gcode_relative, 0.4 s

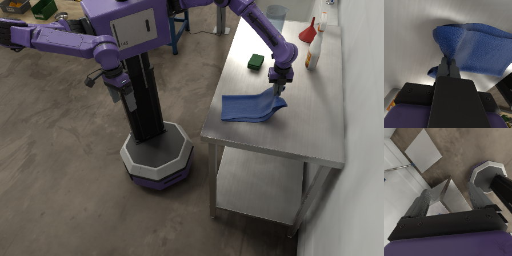R 491 -194 1182, 17 0 -98, -92 -35 -16, 86. L 601 444 1004, 1 0 -100, -51 -86 0, 8. Camera 1306 -314 1951, -58 27 -77, 48 88 -5

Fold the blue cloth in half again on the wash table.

T1 G91 G1 X0.1 Y0.1 Z0.0
T2 G91 G1 X-7.0 Y-11.2 Z25.0 A0.0 B0.0 C0.0 S5.3
